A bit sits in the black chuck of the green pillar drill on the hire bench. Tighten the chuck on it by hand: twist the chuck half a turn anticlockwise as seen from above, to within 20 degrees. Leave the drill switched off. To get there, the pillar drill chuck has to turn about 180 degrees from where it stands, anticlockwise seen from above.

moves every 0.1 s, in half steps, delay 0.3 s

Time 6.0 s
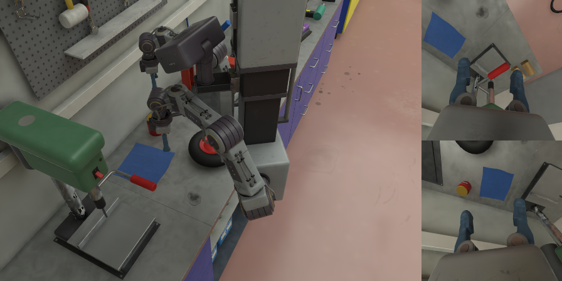C546 R433712541500600500511500401072e494662516 L451716460500600500511500401072e501667419

B517504492
B513503494
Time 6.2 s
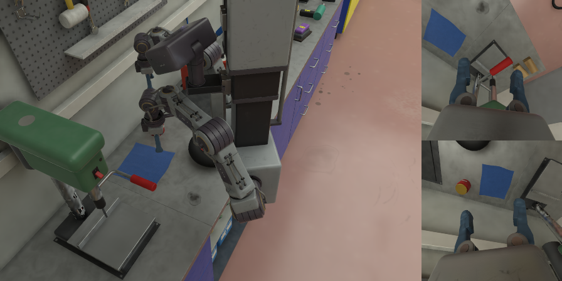C546 R428712540500600500509500400072e489662514 L445716460500600500509500400072e495667418

B509502496
B506501498
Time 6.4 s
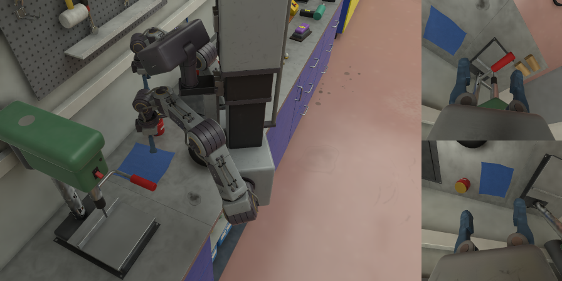C546 R425712540500600500508500400072e485662513 L441716459500600500508500400072e489667417

hold
hold
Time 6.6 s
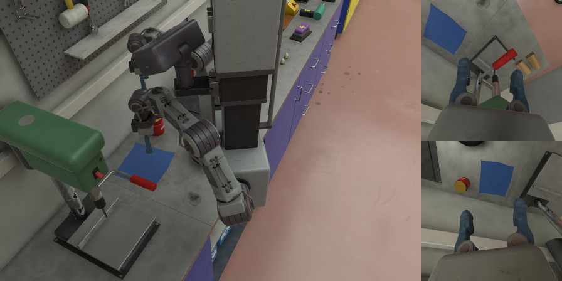C546 R423712540500600500507500400072e483662513 L438716459500600500507500400072e486667416

hold
hold
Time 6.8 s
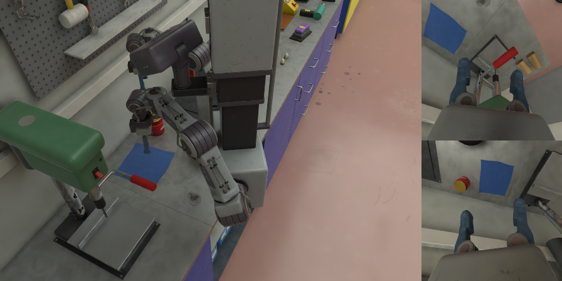C546 R422712540500600500506500400072e482662513 L436716459500600500506500400072e485667416

L499502498
L498508491507508502500
